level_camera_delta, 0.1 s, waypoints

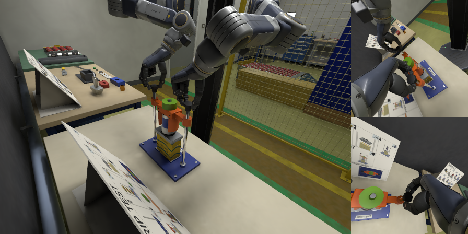R -72 224 604, 0 100 1, -96 1 -28, 28, tips 13 24 124, 23 67 125, 6 68 125, -10 43 56, -22 41 51. L 52 224 460, 0 100 0, 58 0 -81, 28, tips 16 -26 124, 24 -69 125, 7 -69 125, -10 -43 56, -22 -41 51. Base. Camera 517, 2 51 86, 100 -5 0

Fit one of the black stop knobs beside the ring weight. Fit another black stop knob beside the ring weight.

R500499501500483500503t501498500i499502500m500502500r500500500l501498501 L501500499500483500503t499502500i500500500m500498500r500500500l501501501 B500500500
